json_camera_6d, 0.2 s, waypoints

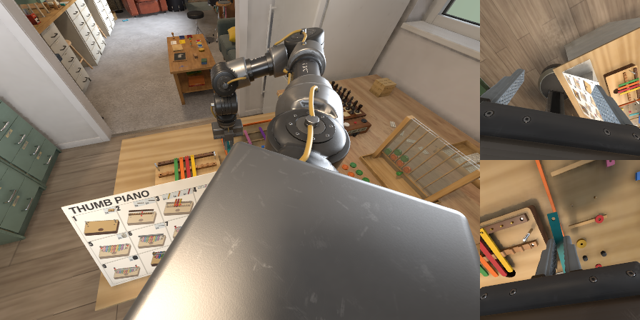R -48 -57 761, 0 61 79, 98 -15 12, 13. L -568 88 208, 0 62 79, 41 -72 56, 110. Head -66 52. Camera 1468, 0 -62 -79
{"right": {"position": [-0.048, -0.057, 0.761], "rotation": [-0.191, -0.775, 0.603, 0.982, -0.149, 0.119], "gripper": 0.013}, "left": {"position": [-0.568, 0.088, 0.208], "rotation": [-0.914, -0.320, 0.250, 0.406, -0.719, 0.564], "gripper": 0.110}, "head": [-1.153, 0.906]}

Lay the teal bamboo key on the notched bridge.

{"right": {"position": [-0.090, -0.049, 0.755], "rotation": [-0.207, -0.772, 0.601, 0.978, -0.162, 0.128], "gripper": 0.000}, "left": {"position": [-0.569, 0.088, 0.208], "rotation": [-0.914, -0.319, 0.251, 0.406, -0.719, 0.564], "gripper": 0.110}, "head": [-1.151, 0.906]}
